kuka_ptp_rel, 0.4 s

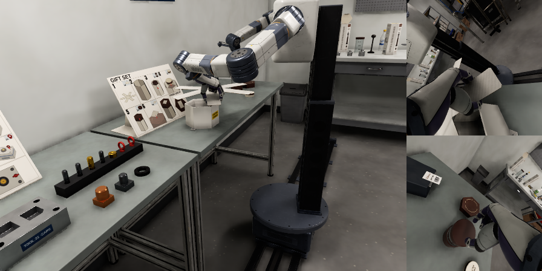R joints 99 79 -121 123 -119 103 -28, 365 -460 979, 1 0 -100, -26 -96 0, 27, tips 15 18 125, 15 76 125, 6 44 74, -10 40 66, -21 39 59. L joints 48 57 -58 100 -71 105 54, 384 269 964, -2 -22 -98, 96 26 -8, 32, tips 16 -25 123, 24 -76 124, 7 -70 123, -10 -43 56, -22 -42 51. Torso joints 784. Base. Camera 114 1513 1327, 23 -89 -39, -97 -23 -5

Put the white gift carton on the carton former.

R: PTP_REL {A1 -0.07, A2 0.01, A3 -0.05, A4 -0.03, A5 -0.08, A6 -0.11, A7 0.02}
L: PTP_REL {A1 4.69, A2 -1.15, A3 -5.29, A4 -11.29, A5 -1.08, A6 1.34, A7 -9.44}
L: GRIP(17.5)
